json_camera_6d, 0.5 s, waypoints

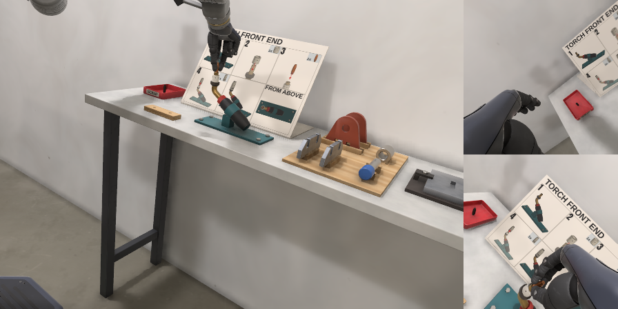R -43 -253 1063, -12 89 44, 35 -38 86, 1, tips 16 38 124, 24 53 124, 6 55 126, -10 42 57, -22 41 52. L -344 -529 1122, -15 92 36, -58 22 -79, 96, tips 15 12 123, 21 -106 124, 4 -106 125, -13 -107 122, -28 -104 102. Base. Camera 1211, 15 -92 -36
{"right": {"position": [-0.043, -0.253, 1.063], "rotation": [-0.930, -0.254, 0.265, 0.348, -0.380, 0.857], "gripper": 0.001, "thumb": [0.016, 0.038, 0.124], "index": [0.024, 0.053, 0.124], "middle": [0.006, 0.055, 0.126], "ring": [-0.010, 0.042, 0.057], "little": [-0.022, 0.041, 0.052]}, "left": {"position": [-0.344, -0.529, 1.122], "rotation": [0.803, 0.327, -0.498, -0.576, 0.216, -0.788], "gripper": 0.096, "thumb": [0.015, 0.012, 0.123], "index": [0.021, -0.106, 0.124], "middle": [0.004, -0.106, 0.125], "ring": [-0.013, -0.107, 0.122], "little": [-0.028, -0.104, 0.102]}, "base": [0.000, 0.000, 0.000]}

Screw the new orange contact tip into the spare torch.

{"right": {"position": [-0.044, -0.254, 1.062], "rotation": [-0.753, -0.339, 0.565, 0.652, -0.266, 0.710], "gripper": 0.000, "thumb": [0.016, 0.044, 0.122], "index": [0.023, 0.052, 0.124], "middle": [0.006, 0.047, 0.122], "ring": [-0.010, 0.043, 0.056], "little": [-0.021, 0.041, 0.052]}, "left": {"position": [-0.345, -0.529, 1.122], "rotation": [0.803, 0.327, -0.498, -0.576, 0.216, -0.788], "gripper": 0.096, "thumb": [0.015, 0.012, 0.123], "index": [0.021, -0.106, 0.124], "middle": [0.004, -0.106, 0.125], "ring": [-0.013, -0.107, 0.122], "little": [-0.028, -0.104, 0.102]}, "base": [0.000, 0.000, 0.000]}
